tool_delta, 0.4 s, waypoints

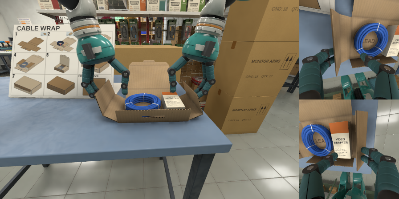R 107 131 317, -21 98 -1, 98 21 2, 57, tips 0 -37 145, 12 37 147, -12 37 147. L -110 135 310, 21 98 1, 98 -21 3, 56, tips 0 37 145, 12 -36 146, -12 -36 147. Base. Head -25 27. Camera 1067, 0 46 89, 100 0 0

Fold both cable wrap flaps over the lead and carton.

R501539497512500500496t500500500i500496500m500496499 L500462499496500500497t500500500i500503500m500504500 B500500500
